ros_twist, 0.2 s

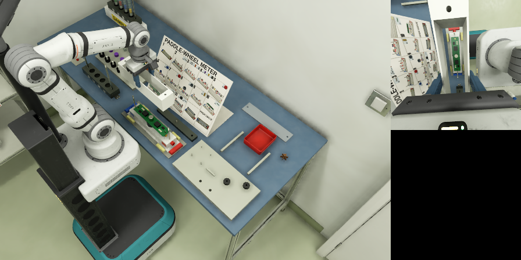R 304 -8 325, 0 0 -100, -100 0 0, 58. Base. Camera -207 -819 1356, 39 40 -83, 72 -69 0

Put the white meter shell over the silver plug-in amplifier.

twist: {linear: {x: -0.001, y: 0.000, z: -0.010}, angular: {x: 0.00, y: 0.00, z: 0.00}}
gripper: {position: 0.049}
cmd_vel: {linear: {x: 0.000, y: 0.000}, angular: {z: 0.00}}
